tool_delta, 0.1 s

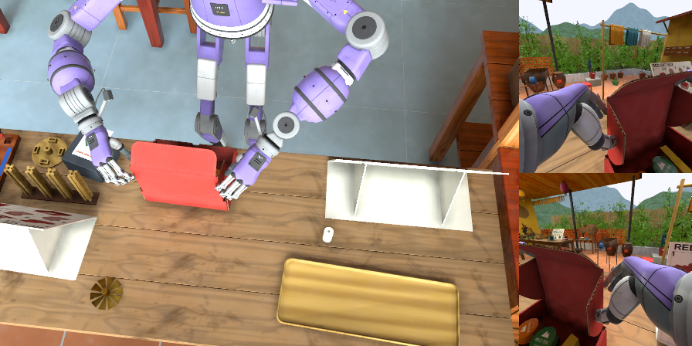R -360 1174 665, 60 78 -18, 0 -23 -97, 45, tips 13 16 124, 21 76 125, 4 76 125, -13 77 121. L -111 1173 628, -63 78 0, 28 23 93, 44, tips 13 -17 124, 21 -76 125, 4 -76 125, -13 -77 122. Base. Camera 2142, -1 88 48, 100 2 0

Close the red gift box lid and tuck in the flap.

R509496507505499491499t503501501r500500500 L509504508495498508499t503499501i500500500m500500500r500500500 B500500500
